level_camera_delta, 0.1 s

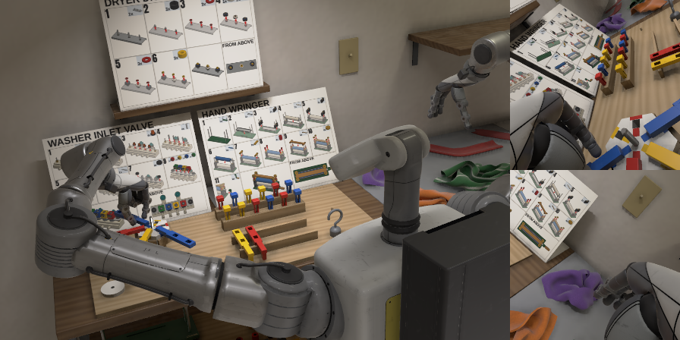R 485 576 1475, 0 100 0, -46 0 89, 104, tips 9 -10 133, 25 112 135, 7 113 135, -11 113 131. L -355 709 1284, 1 100 6, -63 5 -78, 9, tips 16 -33 134, 17 -69 136, 7 -47 73, -11 -44 67. Base. Camera 826, -3 42 91, 100 8 0

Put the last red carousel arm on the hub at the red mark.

R500500500t500500500 L511461497500502500499t500500500i500500500m500500501r500500504 B500500500
